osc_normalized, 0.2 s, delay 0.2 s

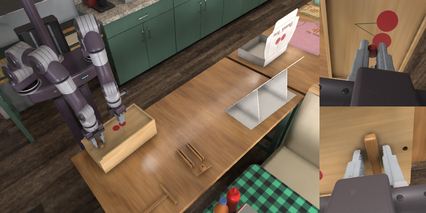R 418 -47 130, 0 0 -100, 9 -100 0, 32. L 405 104 176, 0 1 -100, -100 -9 0, 16. Base. Camera 1240 -154 1092, -60 36 -71, 60 79 -10

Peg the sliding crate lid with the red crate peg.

[0.004, -0.016, 0.100, 0.000, -0.001, 0.086, 0.21, 0.000, 0.000, 0.000, 0.000, 0.000, 0.000, 0.99, 0.000, 0.000, 0.000]
